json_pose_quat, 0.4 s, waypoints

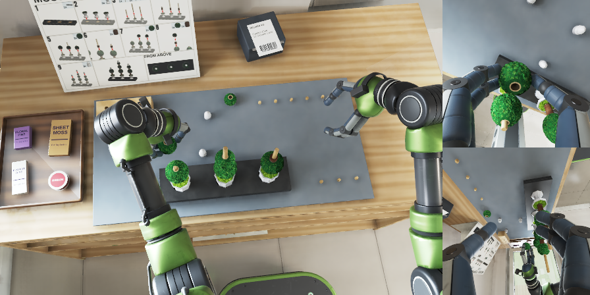R 571 -100 242, 4 50 -87, -100 8 0, 56, tips 0 -37 146, 12 36 147, -12 36 147. L 574 296 159, 1 1 -100, 38 -92 0, 40, tips 0 28 145, 12 -28 147, -12 -28 146. Camera 230 193 1082, 33 -3 -94, -11 -99 -1
{"right": {"position": [0.571, -0.100, 0.242], "rotation": [0.190, -0.654, 0.711, 0.175], "gripper": 0.056, "thumb": [0.000, -0.037, 0.146], "index": [0.012, 0.036, 0.147], "middle": [-0.012, 0.036, 0.147]}, "left": {"position": [0.574, 0.296, 0.159], "rotation": [0.003, -0.981, -0.194, -0.006], "gripper": 0.040, "thumb": [0.000, 0.028, 0.145], "index": [0.012, -0.028, 0.147], "middle": [-0.012, -0.028, 0.146]}}

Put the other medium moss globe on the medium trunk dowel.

{"right": {"position": [0.570, -0.100, 0.242], "thumb": [0.000, -0.038, 0.146]}, "left": {"position": [0.571, 0.150, 0.240], "rotation": [0.000, -0.986, -0.164, 0.000], "gripper": 0.025, "thumb": [0.000, 0.022, 0.144], "index": [0.012, -0.022, 0.146], "middle": [-0.012, -0.023, 0.145]}}
